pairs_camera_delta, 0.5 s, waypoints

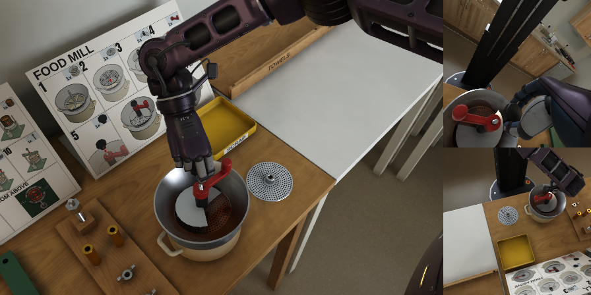R -40 34 668, 0 61 79, 39 73 -56, 28, tips 12 18 105, 20 58 106, 5 58 105, -8 36 47, -18 35 43. Base. Camera 804, 0 -61 -79

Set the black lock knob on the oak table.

position x=+14 y=-5 z=+6 rotation rx=+0.1 ry=+3.9 rz=+4.3 grip=-15 thumb thumb_x=+2 thumb_y=+26 thumb_z=-9 index index_x=-1 index_y=-14 index_z=-4 middle middle_x=+0 middle_y=-13 middle_z=-5 ring ring_x=+0 ring_y=-1 ring_z=+1 little little_x=+0 little_y=+0 little_z=+1 | base forward=+0 left=+0 turn_left=+0.0
